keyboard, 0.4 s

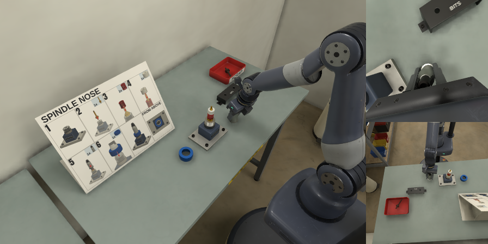R 219 775 761, -17 96 24, 82 0 57, 32. Base. Camera 800, 0 73 68, 100 0 0

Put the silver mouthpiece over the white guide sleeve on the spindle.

> a3 r56 s2 q3 x12
